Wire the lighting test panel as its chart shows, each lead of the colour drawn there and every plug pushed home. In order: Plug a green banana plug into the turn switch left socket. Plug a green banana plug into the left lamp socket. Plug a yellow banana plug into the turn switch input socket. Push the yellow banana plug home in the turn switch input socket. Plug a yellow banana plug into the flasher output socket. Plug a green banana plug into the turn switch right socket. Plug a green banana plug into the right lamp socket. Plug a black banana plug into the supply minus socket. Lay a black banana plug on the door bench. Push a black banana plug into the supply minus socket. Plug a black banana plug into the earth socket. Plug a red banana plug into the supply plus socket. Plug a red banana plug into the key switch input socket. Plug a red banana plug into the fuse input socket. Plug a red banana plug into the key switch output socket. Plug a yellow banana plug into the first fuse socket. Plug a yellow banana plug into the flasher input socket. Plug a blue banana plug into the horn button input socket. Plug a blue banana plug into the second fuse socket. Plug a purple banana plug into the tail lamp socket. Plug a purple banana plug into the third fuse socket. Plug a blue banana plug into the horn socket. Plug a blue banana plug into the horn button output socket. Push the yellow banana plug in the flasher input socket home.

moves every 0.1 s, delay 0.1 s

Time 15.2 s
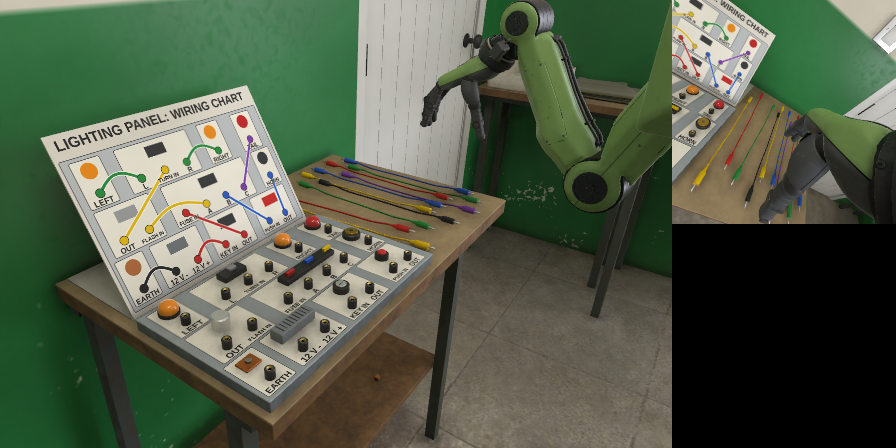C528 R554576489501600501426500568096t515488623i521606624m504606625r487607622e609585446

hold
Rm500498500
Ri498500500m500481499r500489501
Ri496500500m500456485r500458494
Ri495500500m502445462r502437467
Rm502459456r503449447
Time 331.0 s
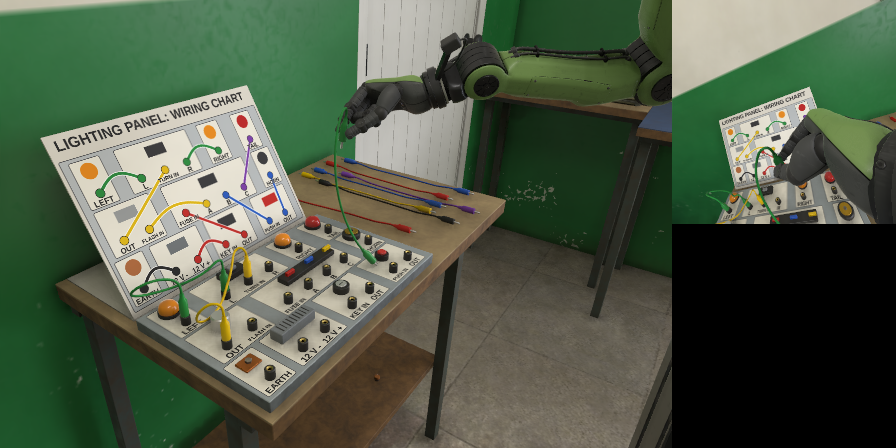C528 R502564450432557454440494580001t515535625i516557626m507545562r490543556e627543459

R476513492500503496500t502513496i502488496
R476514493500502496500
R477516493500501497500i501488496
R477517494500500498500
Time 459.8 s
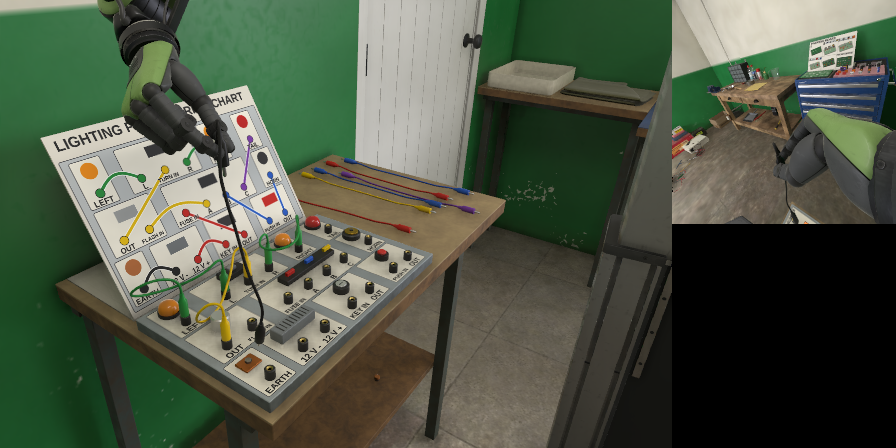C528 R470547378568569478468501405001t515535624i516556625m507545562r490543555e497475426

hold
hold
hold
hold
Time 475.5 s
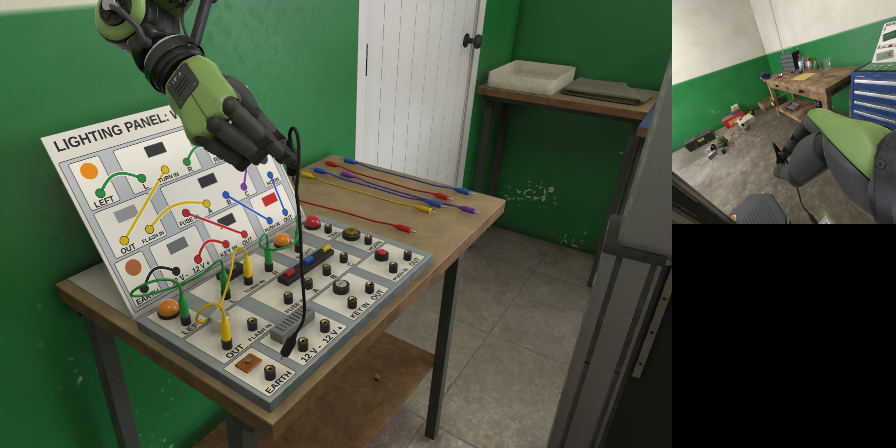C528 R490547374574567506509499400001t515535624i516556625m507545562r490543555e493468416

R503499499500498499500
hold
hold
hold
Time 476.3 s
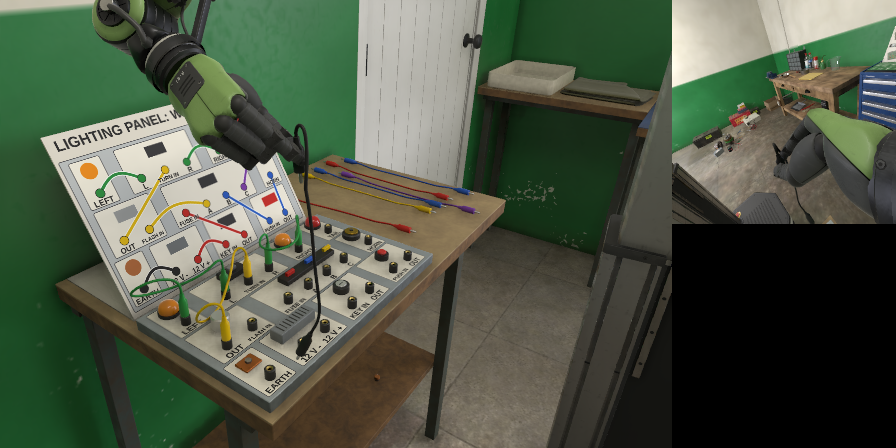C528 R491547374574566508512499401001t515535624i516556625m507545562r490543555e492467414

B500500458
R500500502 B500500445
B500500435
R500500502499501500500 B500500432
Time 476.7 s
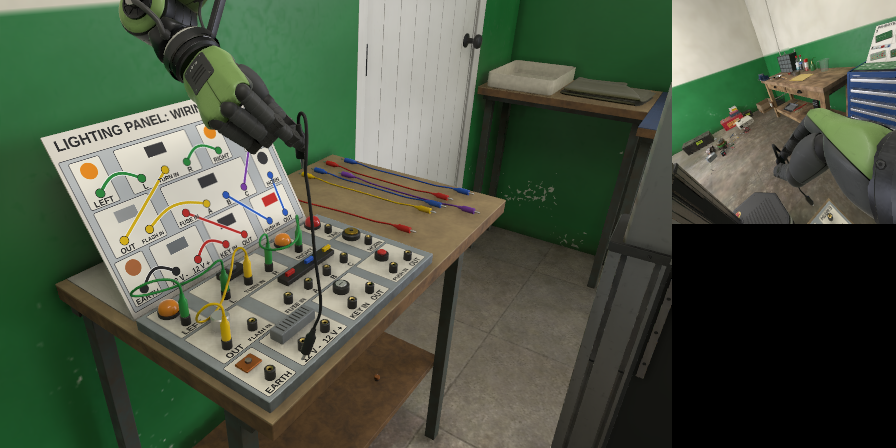C528 R491547388575566500502499400001t515535624i516556625m507545562r490543555e496467428

B500500433
R501500499500500500500 B500500439
B500500449
B500500464
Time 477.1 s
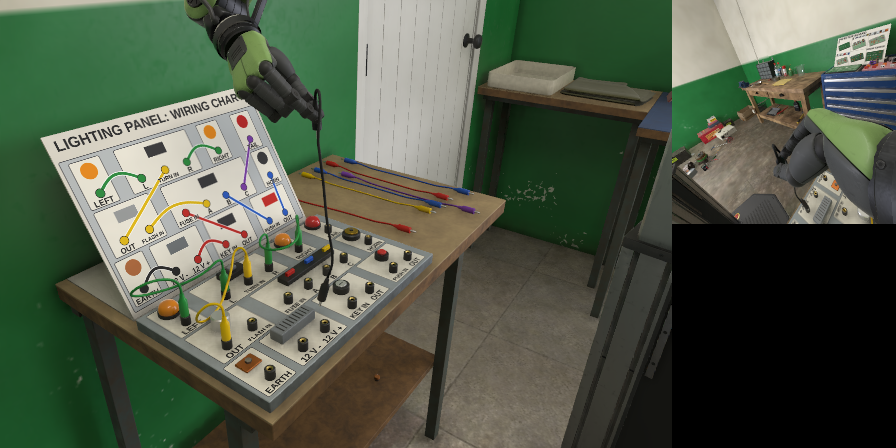C528 R495547413573566485481498402001t515535624i516556625m507545562r490543555e508467451

B500500481
R499499498t504534483
R499499497
hold
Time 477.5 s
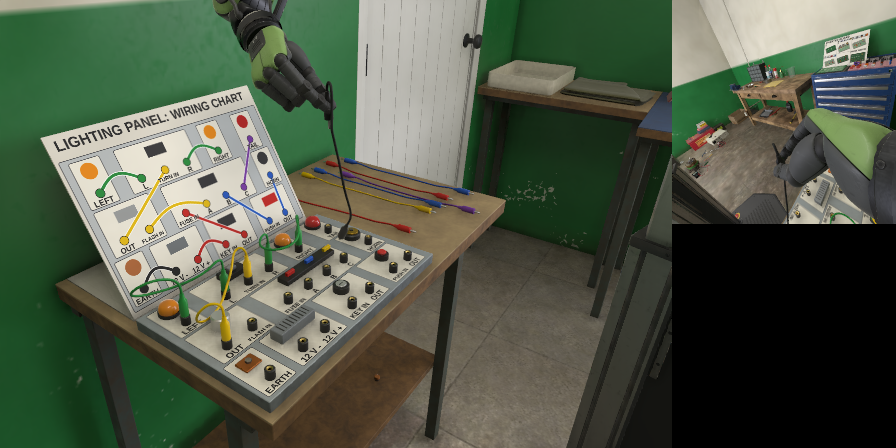C528 R498547422572566479474498403001t515535624i516556625m507545562r490543555e514467459

hold
hold
hold
hold
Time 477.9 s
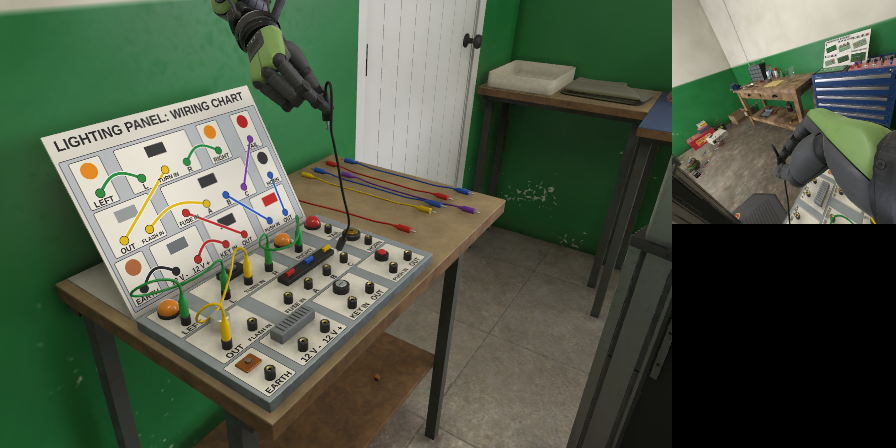C528 R498547421572566480475498403000t513536624i516556625m507545562r490543555e513467458

hold
hold
Rt509534484
hold
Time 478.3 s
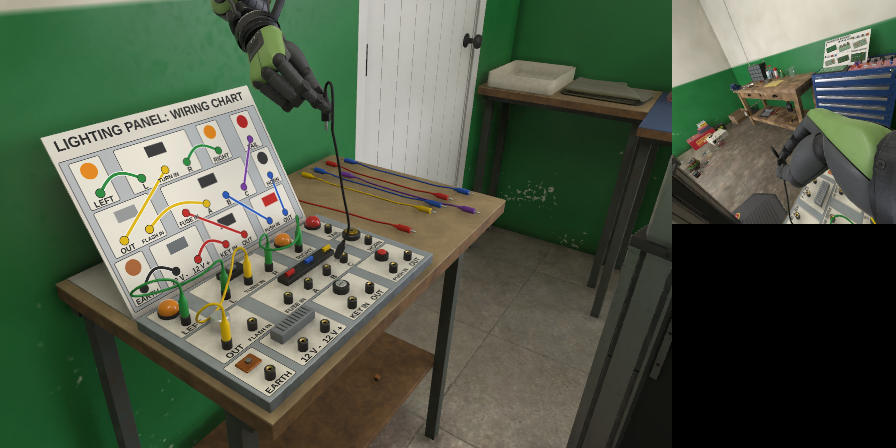C528 R498547421572566480475498403000t511536623i516556625m507545562r490543555e513467458

hold
hold
hold
Rt511534484
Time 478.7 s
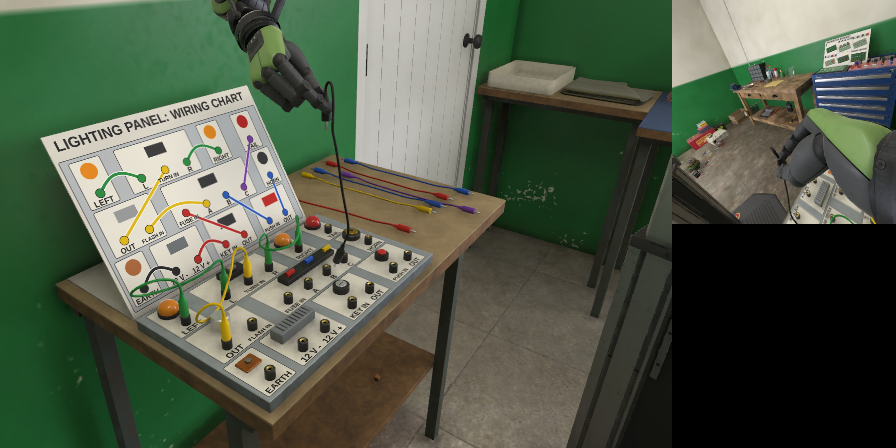C528 R498547421572566480475498403000t511536623i516556625m507545562r490543555e513467458

hold
hold
hold
hold
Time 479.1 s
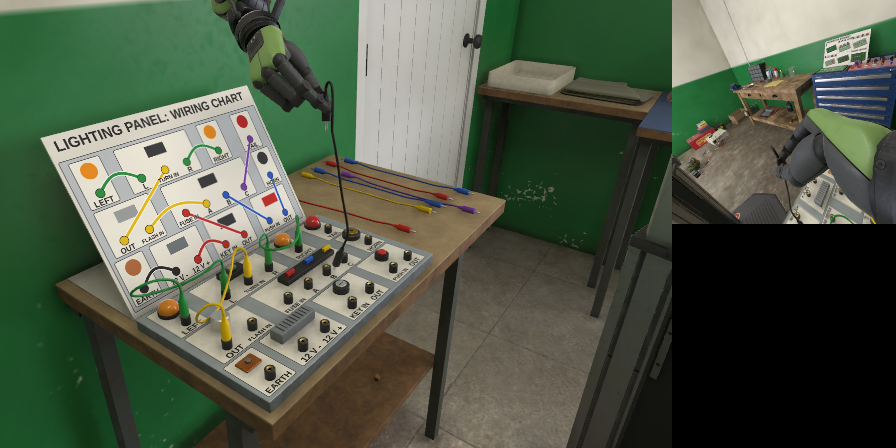C528 R498547421572566480475498403000t512536624i516556625m507545562r490543555e513467458

hold
hold
hold
hold
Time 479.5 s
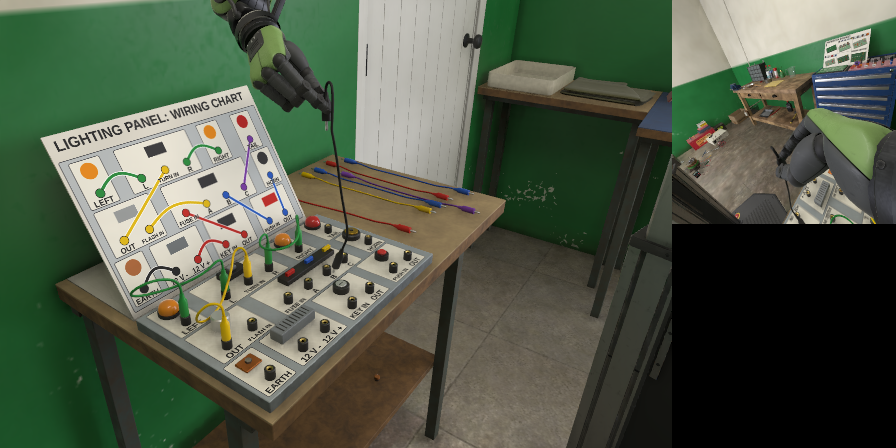C528 R498547421572566480475498403000t512536624i516556625m507545562r490543555e513467458

hold
Rt511534483i507467482
hold
hold
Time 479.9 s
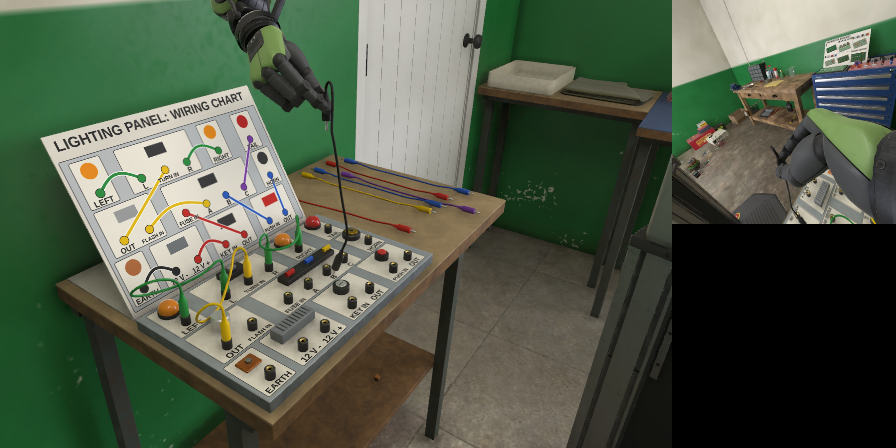C528 R498547421572566480475498403000t512536624i516556625m507545562r490543555e513467458

hold
hold
hold
Rt503534483
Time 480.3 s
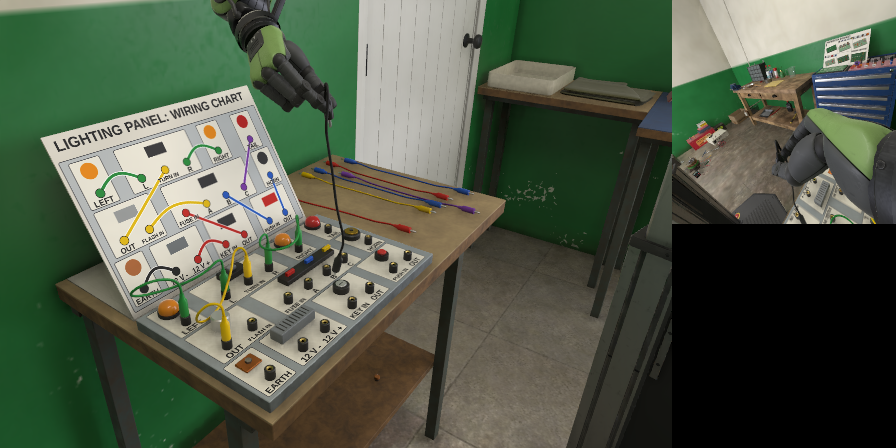C528 R498547421572566480475498403000t519536624i516556626m507545562r490543555e513467458

hold
Rt501533484i508466481
hold
hold
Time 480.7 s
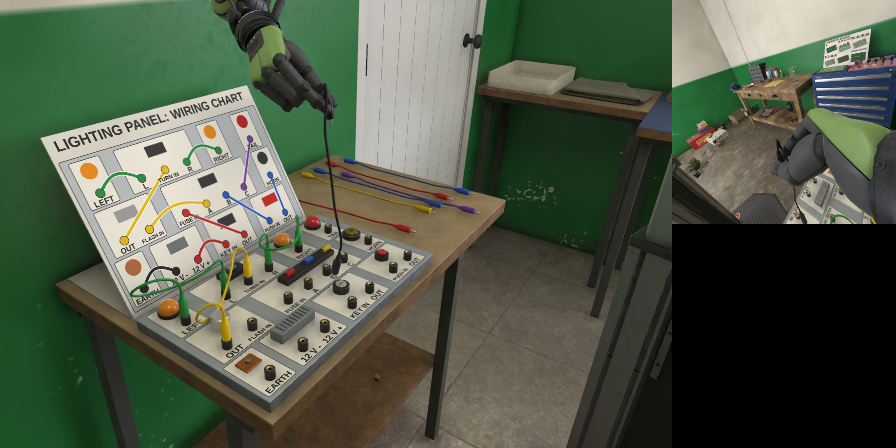C528 R498547421572566480475498403000t520536624i516557626m507545562r490543555e513467458

Rt500533484
hold
hold
hold
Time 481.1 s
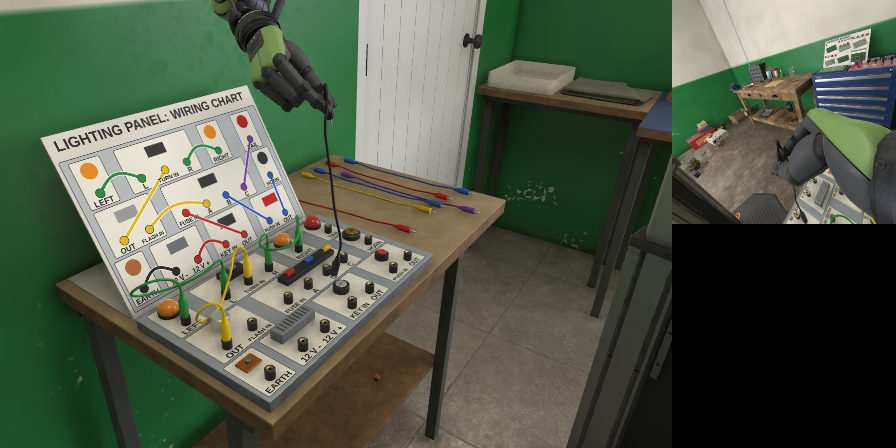C528 R498547421572566480475498403000t519536624i516557626m507545562r490543555e513467458

Rt500533484i508465480
hold
hold
hold
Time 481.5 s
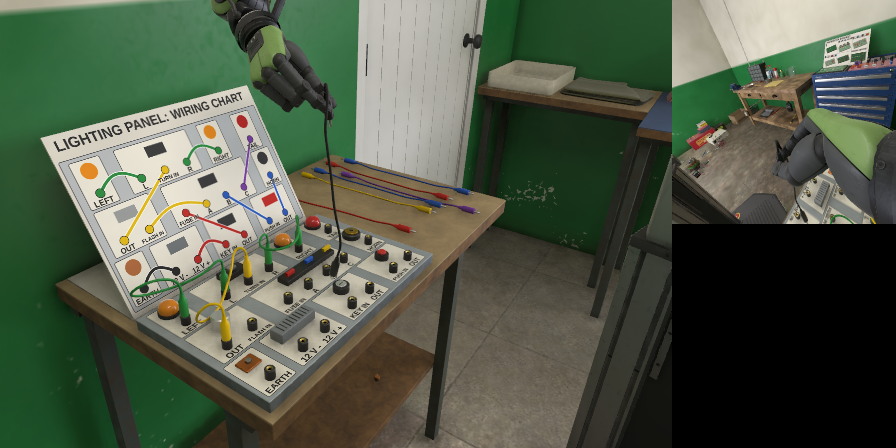C528 R498547421572566480475498403000t518536624i516557626m507545562r490543555e513467458

hold
Rt501533484
hold
hold
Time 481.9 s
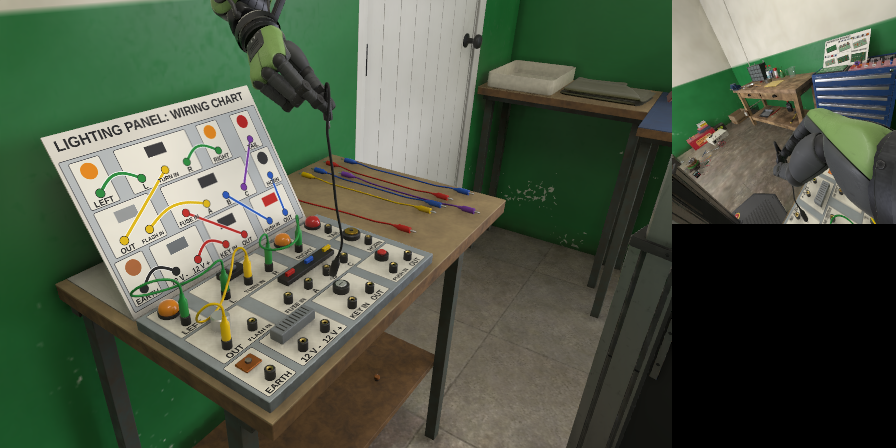C528 R498547421572566480475498403000t515536624i516557626m507545562r490543555e513467458

hold
hold
hold
Rt511532485i507465480
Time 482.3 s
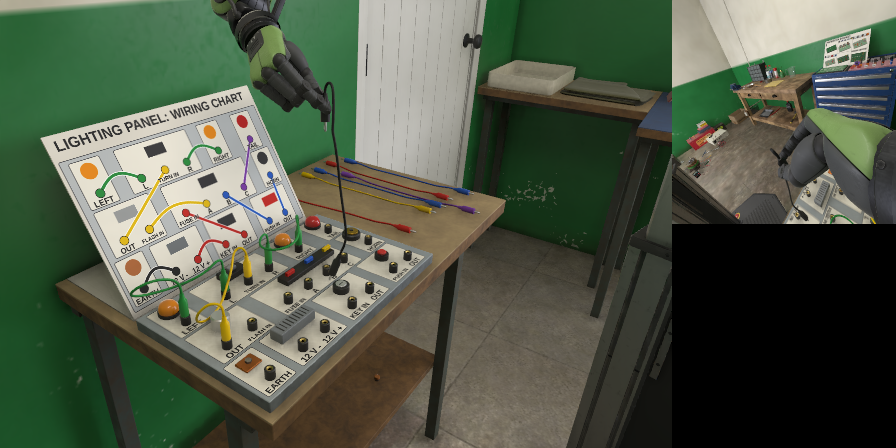C528 R498547421572566480475498403000t508537623i516556626m507545562r490543555e513467458

hold
Rt516532486i507467481
Rt518532485
hold
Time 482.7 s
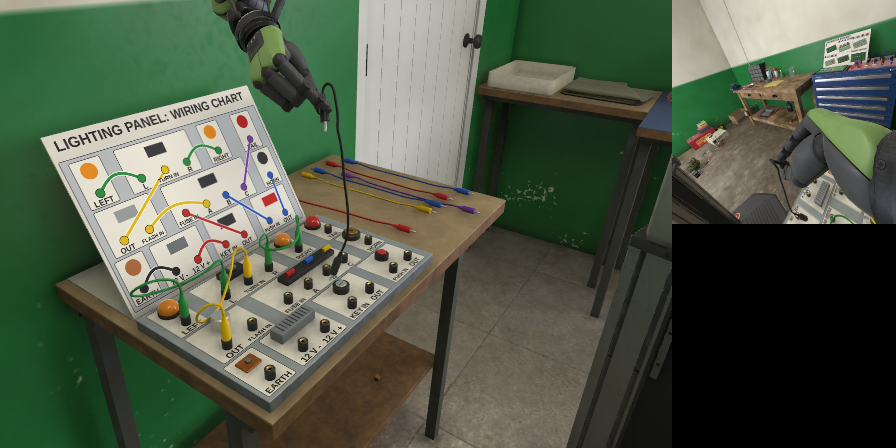C528 R498547421572566480475498403000t503538622i518553625m507545562r490543555e513467458

Rt521533485i506470482
hold
hold
Rt522534484
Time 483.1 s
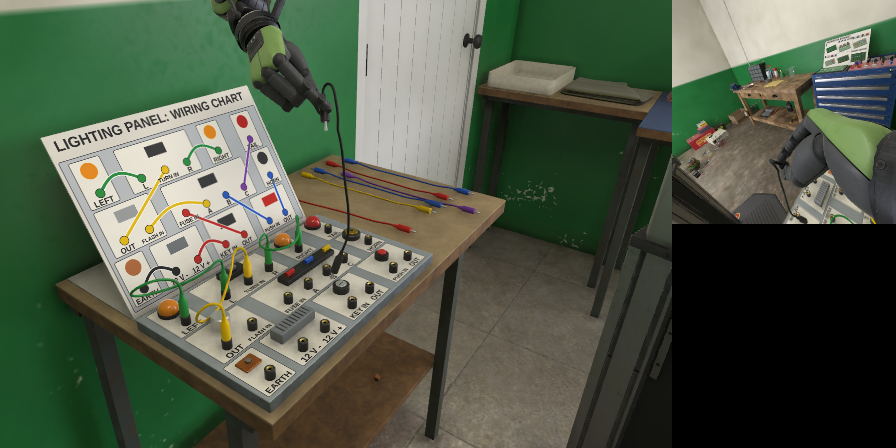C528 R498547421572566480475498403000t504537622i517553625m507545562r490543555e513467458

hold
Rt523534483i506471482
hold
hold
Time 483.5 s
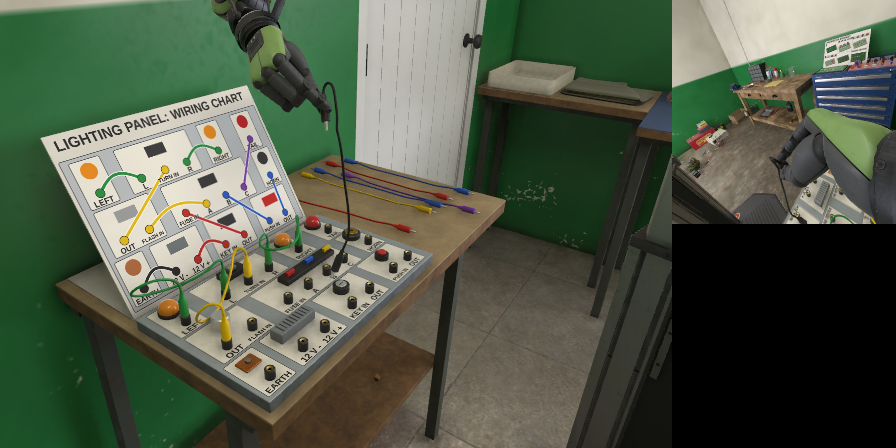C528 R498547421572566480475498403000t506536623i517553625m507545562r490543555e513467458

hold
Rt508535482i507468482
Rt498533484
Rt491529486i507468482
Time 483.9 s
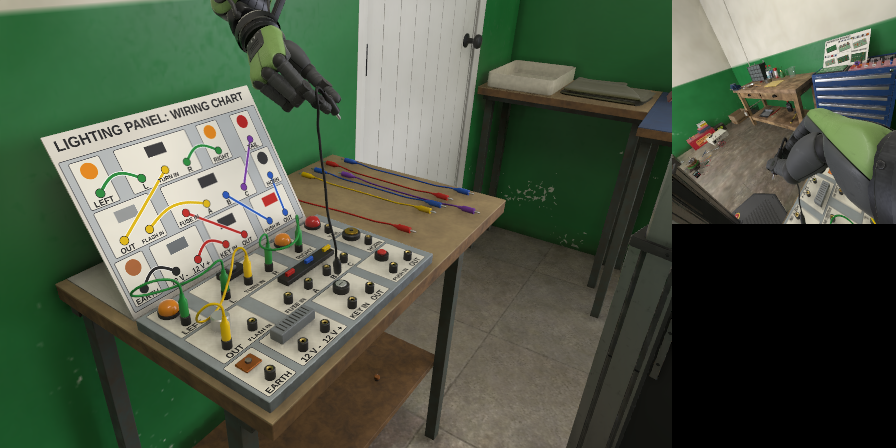C528 R498547421572566480475498403000t530539623i516555625m507545562r490543555e513467458

hold
Rt484513494i503484490
Rt489501501i501496498
Rt489503500i501493496
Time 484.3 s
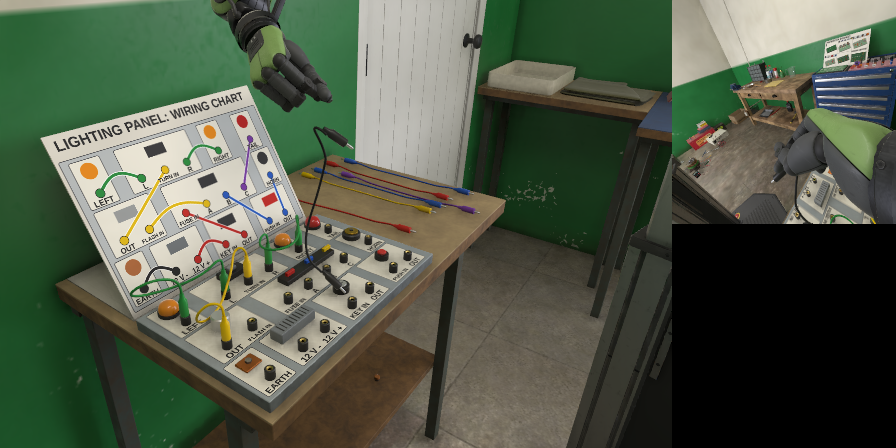C528 R498547421572566480475498403000t530561612i520534616m507545562r490543555e513467458

Rt485477512i497516509m499498512r500497511
Rt484479512i497514508
hold
Rt485489506
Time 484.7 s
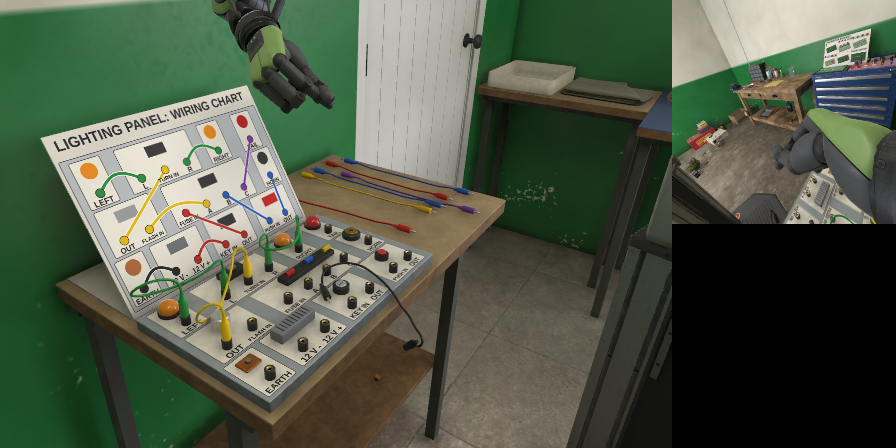C528 R498547421572566480475498403000t530554618i518545623m506543571r490540564e513467458

Rt487495502i500498499
Rt488500500i501493497m500500498r500500498
Rt492522487i506471483m501500497r500500497
Rt492523486i506471482
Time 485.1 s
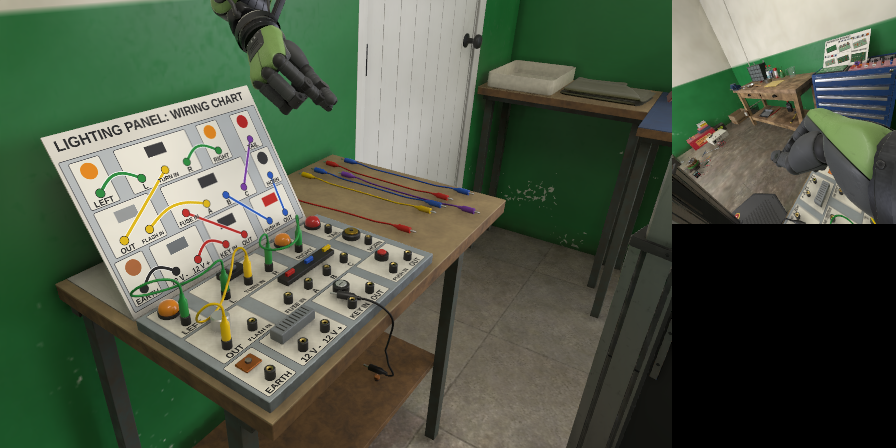C528 R498547421572566480475498403000t528551621i517547624m506543574r490540566e513467458

Rt492522487m500500497r500500497
Ri505476484m500500497r500500497
Ri505477485m500500497
Rm500500497r500501497
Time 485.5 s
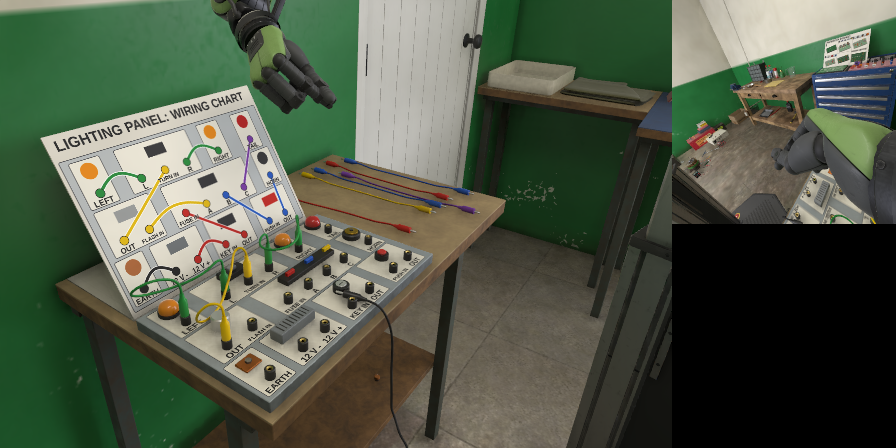C528 R498547421572566480475498403000t529554619i518541622m506543570r490540562e513467458

Rm500500497
Rm500500497r500501497
Rm500500497r500501497
hold
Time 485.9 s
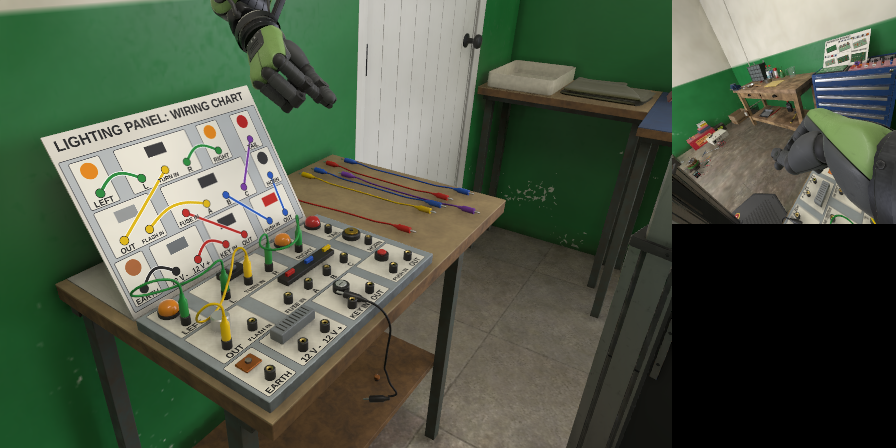C528 R498547421572566480475498403000t529554619i518541622m506543566r490541559e513467458

Rm500501498r500501498
Rr500501499
Rm500501499
Rm500501499
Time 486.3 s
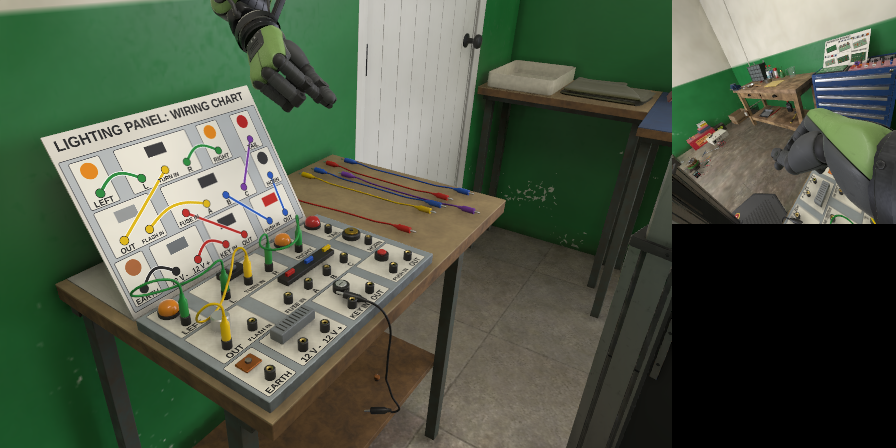C528 R498547421572566480475498403000t529554619i518541622m506544563r490542556e513467458

hold
hold
hold
hold
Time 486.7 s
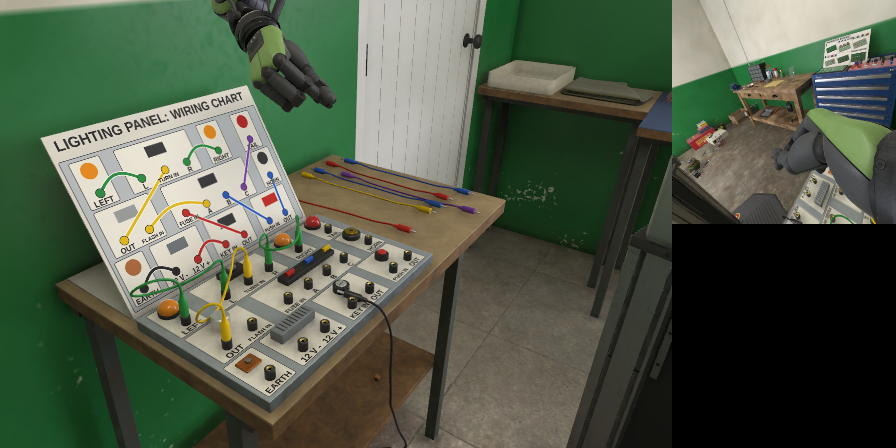C528 R498547421572566480475498403000t529554619i518541622m506545563r490543556e513467458

hold
hold
hold
hold
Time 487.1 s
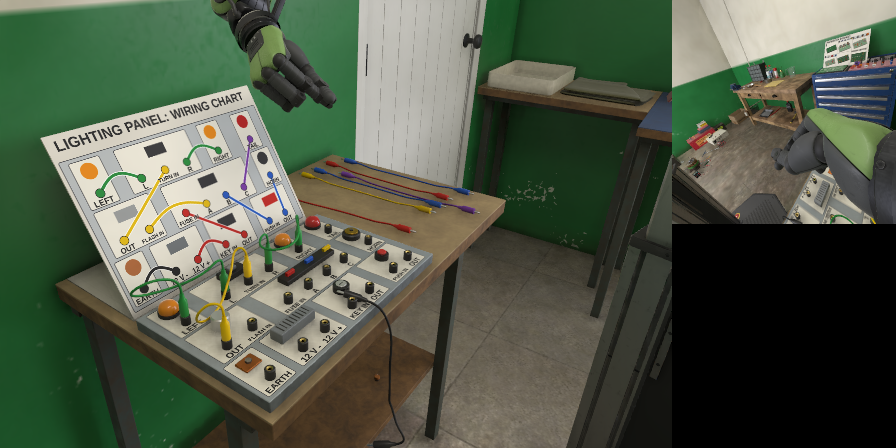C528 R498547421572566480475498403000t529554619i518541622m506545563r490543556e513467458

hold
hold
hold
hold
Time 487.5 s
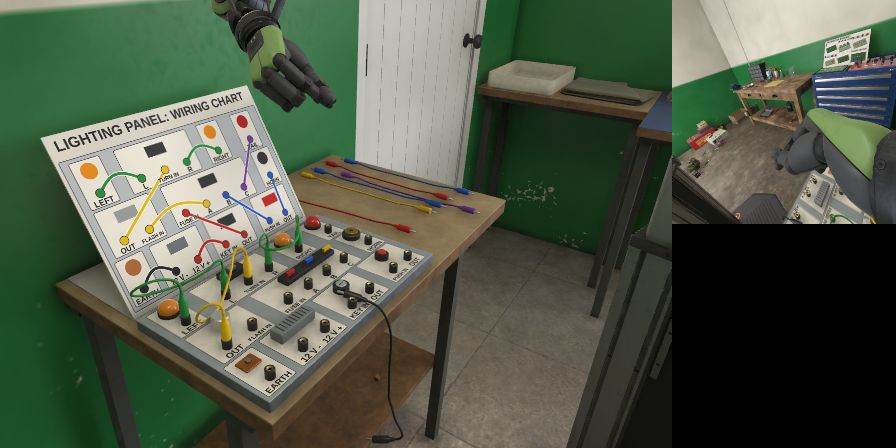C528 R498547421572566480475498403000t529554619i518541622m506545563r490543556e513467458

hold
hold
hold
hold
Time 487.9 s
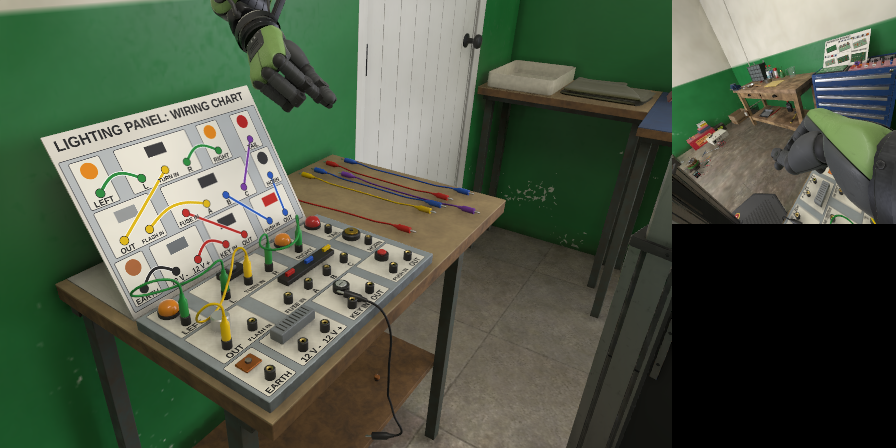C528 R498547421572566480475498403000t529554619i518541622m506545563r490543556e513467458

hold
hold
hold
hold
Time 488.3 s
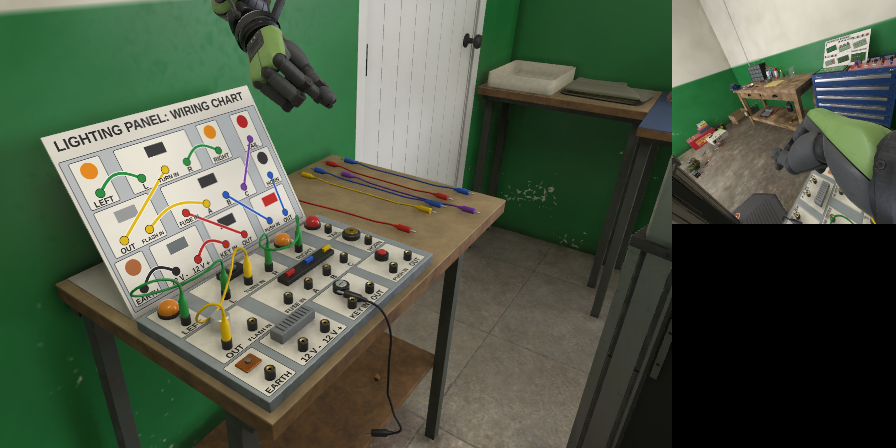C528 R498547421572566480475498403000t529554619i518541622m506545563r490543556e513467458

hold
hold
hold
hold
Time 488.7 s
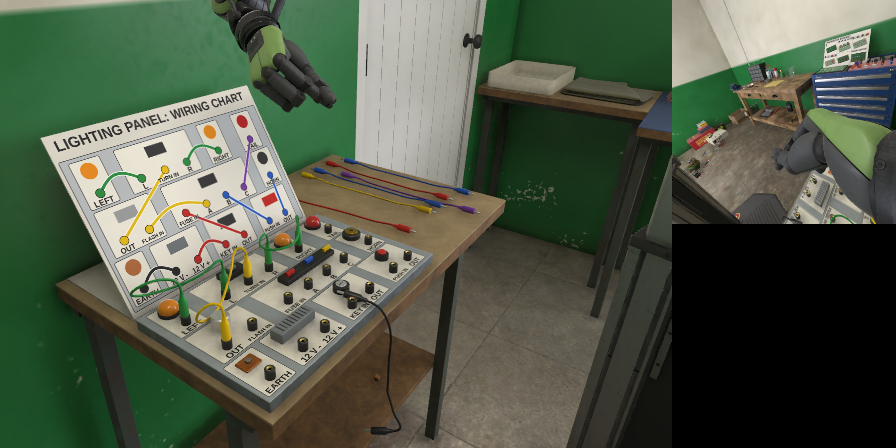C528 R498547421572566480475498403000t529554619i518541622m506545563r490543556e513467458

hold
hold
hold
hold
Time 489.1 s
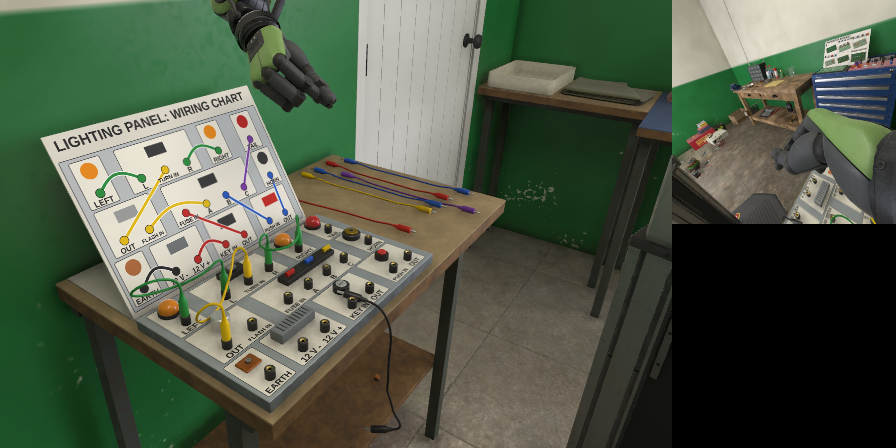C528 R498547421572566480475498403000t529554619i518541622m506545563r490543556e513467458

hold
hold
hold
hold
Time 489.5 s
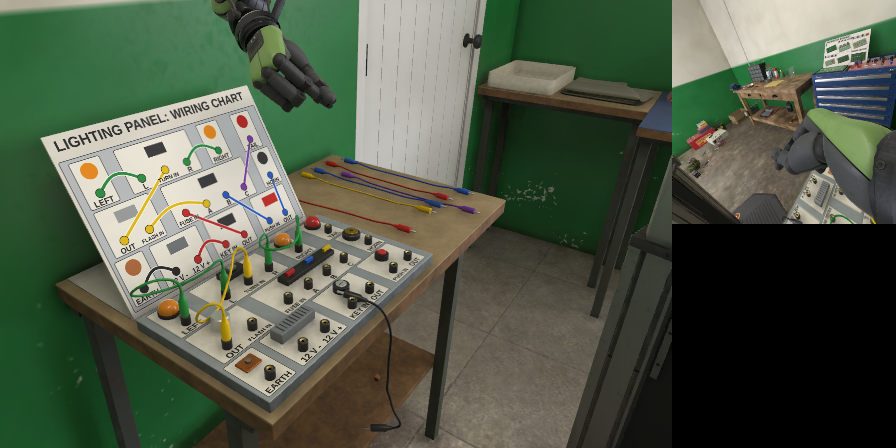C528 R498547421572566480475498403000t529554619i518541622m506545563r490543556e513467458

hold
hold
hold
hold
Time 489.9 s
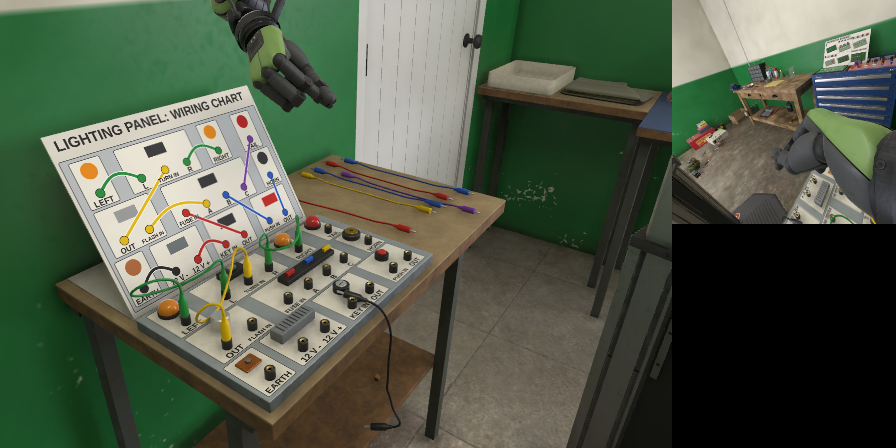C528 R498547421572566480475498403000t529554619i518541622m506545563r490543556e513467458

hold
hold
hold
R501503499499500502500t493519489
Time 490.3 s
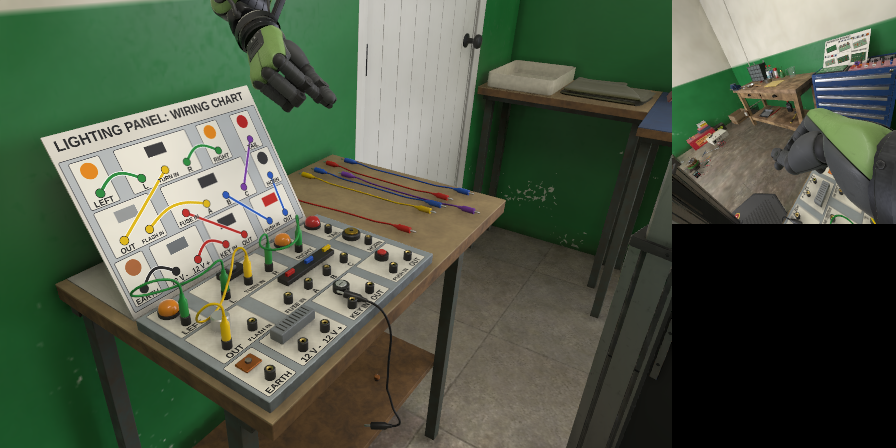C528 R498547421572566480475498403000t529554619i518541622m506545563r490543556e513467458

R502506498498500504500t492514492i504484490m500499502r500500502
R504511498497501507500t488497500i500502499m500498507r500499505
R505517498495501511500t490481505i497517504m500499507r500497509
R506522497494502514500t490479505i497520504m500498508r500498508
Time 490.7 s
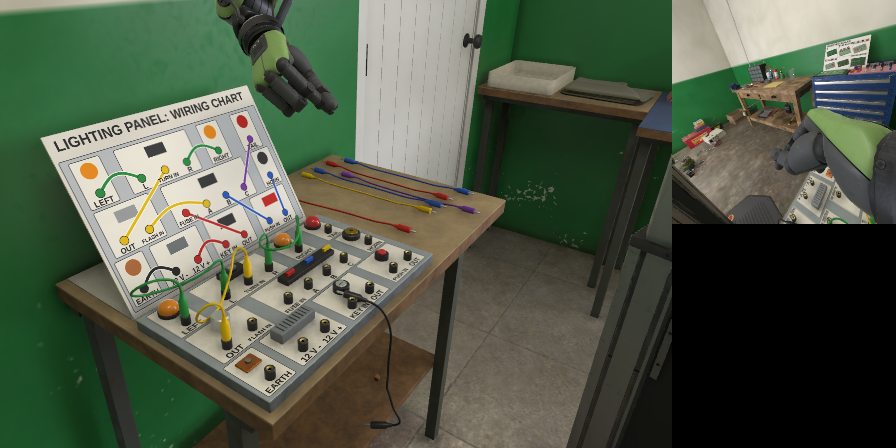C528 R498550420568570478474494403000t529553619i518542621m506544565r490542558e514468460

R507525496494502516500m500500506
R507526496495502517500t490486504m500499503
R507527496496503518500t494496501m500501502
R508528496496503518500
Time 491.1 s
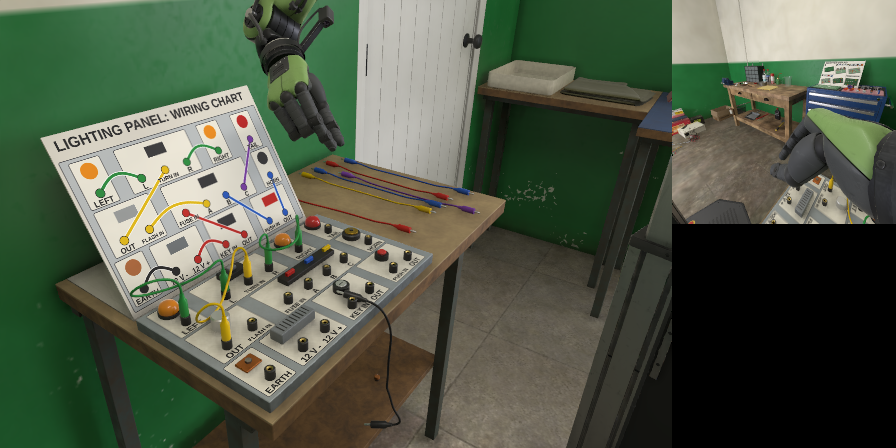C528 R501560419550581470475481405004t519533624i516561625m506543574r490540566e520473466

R509528496497503518500
R509527497499504517500
R508527497500504517500
R508527496502504518500
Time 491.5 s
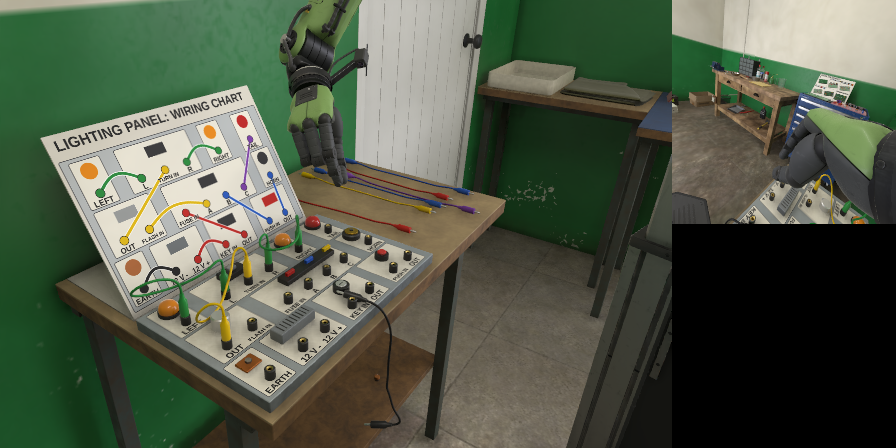C528 R503573417526590465477470407005t515532625i515562625m506544574r490540566e529480472

R509527495503505518500
R509526496504505517500
R509525496505506516500
R509524495507507515500
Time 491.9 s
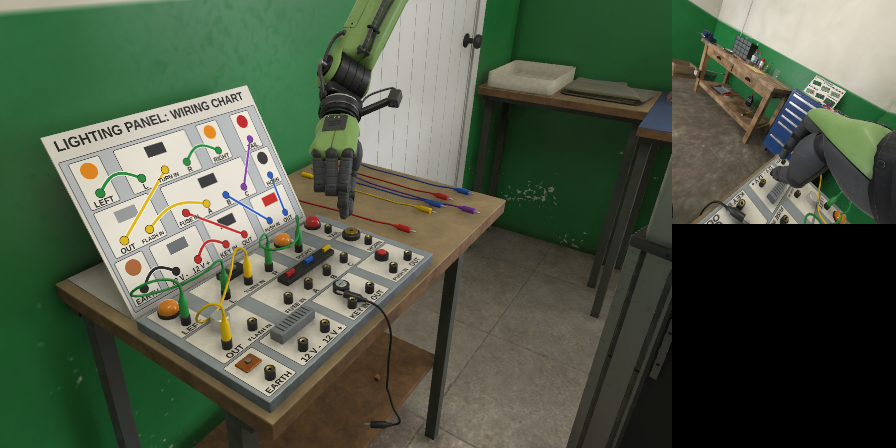C528 R506585415500595468479468408005t515532625i515562626m506544575r490540566e540488477

R509524495508507515500
R510523496509507514500
R510523497510507512500
R509522497512508511500
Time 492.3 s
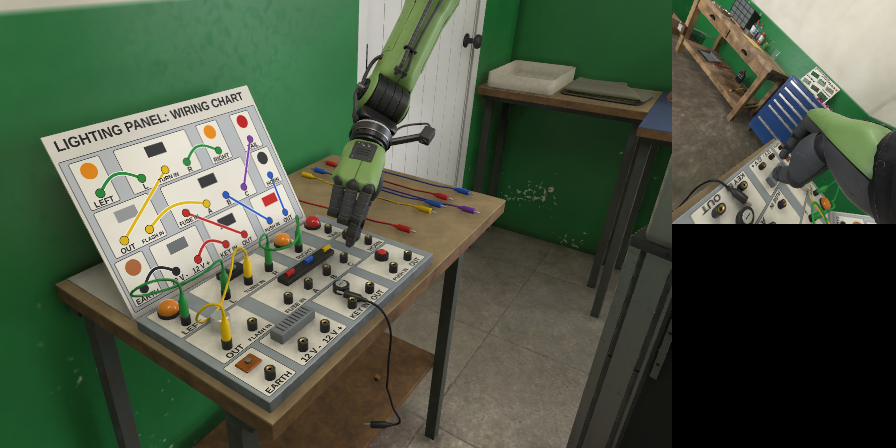C528 R509596414476595480475474407005t515532625i515562626m506544575r490540566e554499479

R509521496513508510500
R509519496513507508500
R508517496513506505500
R506514498511505503500
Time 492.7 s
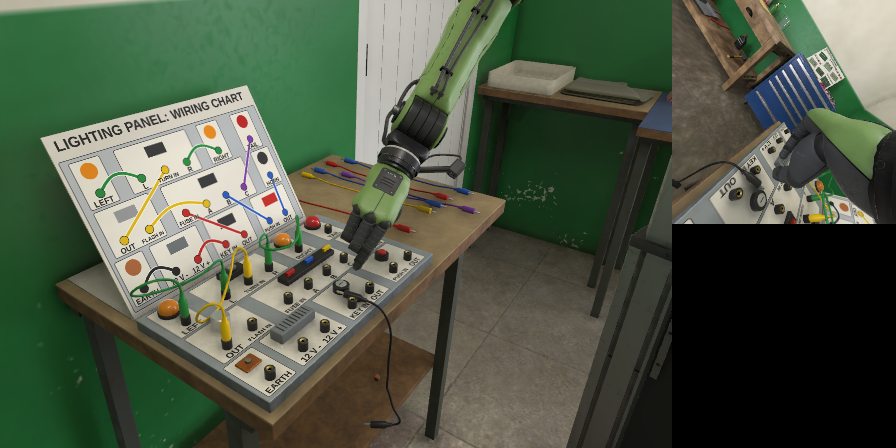C528 R512606413462592501468487406005t515532625i515562626m506544575r490540566e569511476

R505511498509503502500
R504507499506502501500
R503504499504501500500
hold
